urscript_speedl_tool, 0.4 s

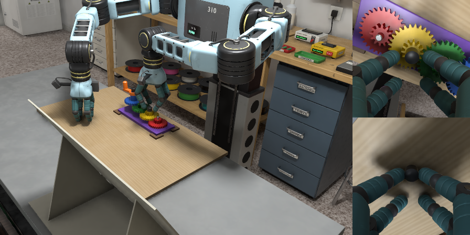R -278 581 1031, 0 100 0, -4 0 100, 14, tips 18 -14 131, 19 16 131, -19 16 131, -19 -12 131. L -55 535 1044, 0 100 0, -92 0 38, 25, tips 19 20 131, 19 -20 131, -19 -19 131, -19 19 131. Base. Camera 608, 2 49 87, 100 -4 0

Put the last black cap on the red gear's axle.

speedl(in_tool([0.000, 0.000, 0.000, 0.00, 0.00, 0.00]), a=5) # right
rq_move(219) # right
set_thumb([0.000, -0.008, 0.001]) # right
set_index([0.000, 0.009, 0.001]) # right
set_middle([0.000, -0.013, -0.001]) # right
set_ring([0.000, 0.014, 0.000]) # right
speedl(in_tool([0.000, 0.000, -0.009, 0.00, 0.00, 0.00]), a=5) # left
rq_move(201) # left
set_thumb([0.000, 0.000, 0.000]) # left
set_index([0.000, 0.000, 0.000]) # left
set_middle([0.000, 0.000, 0.000]) # left
set_ring([0.000, 0.000, 0.000]) # left
set_base([0.000, 0.000, 0.000])
